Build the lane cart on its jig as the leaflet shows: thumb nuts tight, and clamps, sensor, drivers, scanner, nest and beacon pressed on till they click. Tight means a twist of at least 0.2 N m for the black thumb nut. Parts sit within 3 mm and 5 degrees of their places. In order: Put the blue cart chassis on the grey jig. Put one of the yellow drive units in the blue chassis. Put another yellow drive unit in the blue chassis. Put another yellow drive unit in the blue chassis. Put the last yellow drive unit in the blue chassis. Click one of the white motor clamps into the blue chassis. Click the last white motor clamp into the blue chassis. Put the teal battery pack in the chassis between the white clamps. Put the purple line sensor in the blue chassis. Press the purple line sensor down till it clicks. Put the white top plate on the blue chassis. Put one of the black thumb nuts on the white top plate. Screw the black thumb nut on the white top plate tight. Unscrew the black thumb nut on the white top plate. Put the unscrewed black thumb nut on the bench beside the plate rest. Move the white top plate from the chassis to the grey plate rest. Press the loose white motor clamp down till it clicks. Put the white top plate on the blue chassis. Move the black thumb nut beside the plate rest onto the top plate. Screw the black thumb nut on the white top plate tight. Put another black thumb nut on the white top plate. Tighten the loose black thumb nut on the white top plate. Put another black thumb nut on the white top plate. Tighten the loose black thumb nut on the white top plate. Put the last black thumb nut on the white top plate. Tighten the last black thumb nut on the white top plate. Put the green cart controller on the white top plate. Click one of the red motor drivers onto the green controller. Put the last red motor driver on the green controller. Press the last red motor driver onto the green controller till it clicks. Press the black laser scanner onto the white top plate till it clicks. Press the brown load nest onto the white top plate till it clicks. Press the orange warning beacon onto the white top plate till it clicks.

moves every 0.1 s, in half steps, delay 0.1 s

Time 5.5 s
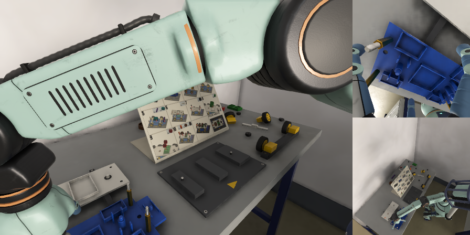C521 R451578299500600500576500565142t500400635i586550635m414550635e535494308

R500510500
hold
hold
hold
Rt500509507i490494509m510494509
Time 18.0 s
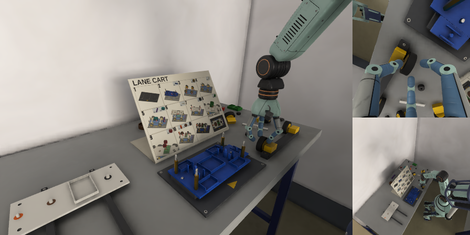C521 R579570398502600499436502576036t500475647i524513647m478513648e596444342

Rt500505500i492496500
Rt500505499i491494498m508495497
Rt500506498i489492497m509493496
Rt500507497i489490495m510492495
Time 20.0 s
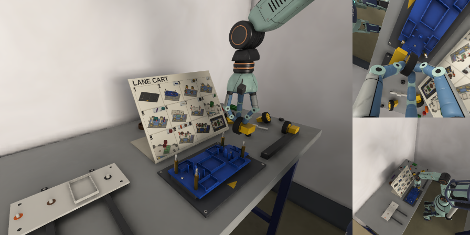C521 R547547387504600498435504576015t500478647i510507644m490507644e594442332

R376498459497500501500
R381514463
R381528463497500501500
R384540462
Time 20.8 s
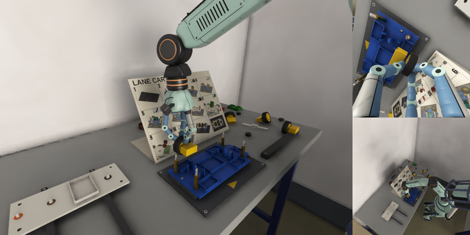C521 R502559373506600495435507576015t500478647i510507644m490507644e569457339

R489528498
R498514499
R500504500
hold
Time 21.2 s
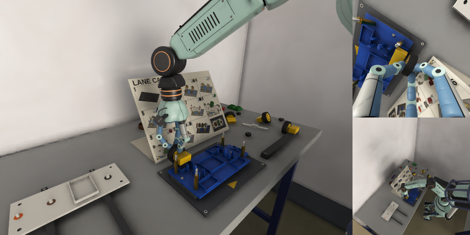C521 R499564372505600495435507576015t500478647i510507644m490507644e564461340

hold
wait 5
R502502501499500497500
R502506501
R503510499499500494500
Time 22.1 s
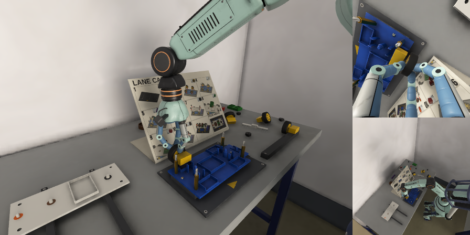C521 R499564372506600495435507576015t500478647i510507644m490507644e564461340

R503508499
R502506501
R500504500
R500506500
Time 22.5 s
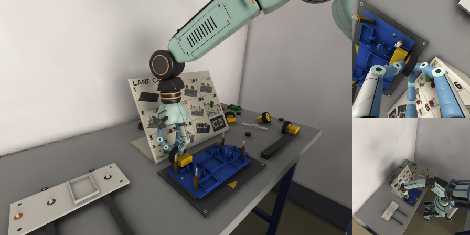C521 R500566372508600495436509576015t500478647i510507644m490507644e563462341

R501506498
R501506498
R501506498
R501510498
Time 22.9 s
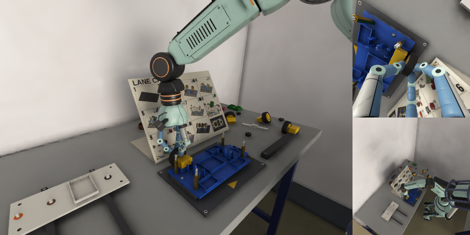C521 R500568372508600495436509576015t500478647i510507644m490507644e563463341

R500510500
R500510500
R500506500
R500500500
hold
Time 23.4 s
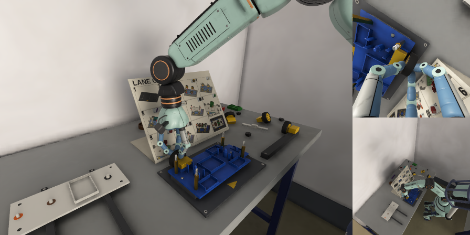C521 R500569372508600495436509576016t500477647i511508645m490508645e562463341

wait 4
Rt500503500i503501502m497501502
Rt500501500i501500501m499500501
R500500500t500500499i500500499m500500499
R500500500t500498499i502500499m498500499
Rt500496500i504501500m496501500
Rt500491500i514506501m487506501
Ri513507502m487507502
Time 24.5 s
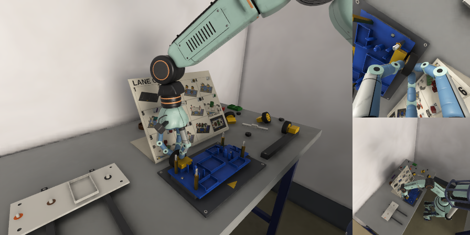C521 R500569372508600495436509576022t500474647i513509645m487509644e562463341

Rt500498500
Ri505502501m494502501
Rm497501501
R500498500
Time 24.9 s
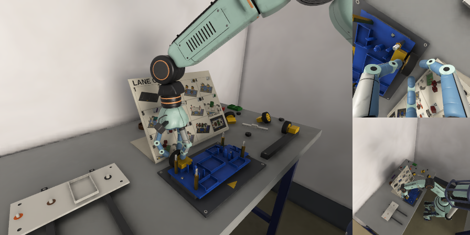C521 R500569372508600495436509576043t500470647i525514646m475515646e562463341

hold
R500494500i501501500
R499482502
R496468502
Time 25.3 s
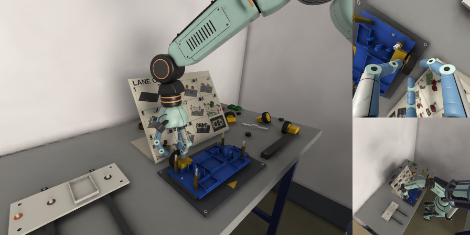C521 R500568372508600495436509576043t500470647i526515646m474515647e562463341

R496462502
R497464501
R497470501
R499480502
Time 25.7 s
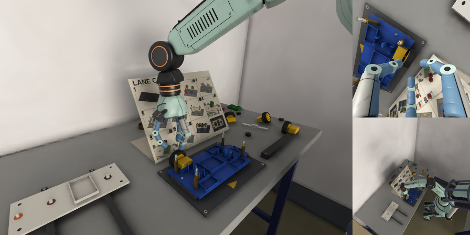C521 R499560372508600495436509576044t500470647i526515646m474515647e564461340

R499490502
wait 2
R500500500
R500498500
Re504508498
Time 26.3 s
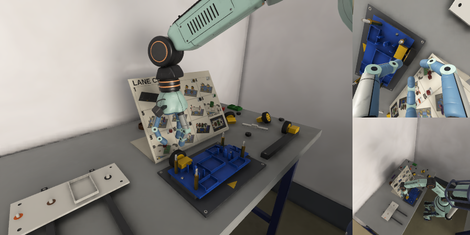C521 R499558372508600495436509576044t500470647i526515646m474515647e565460340

R500498500e507516497
Re508522496
R500498500e508522496
Re505520496
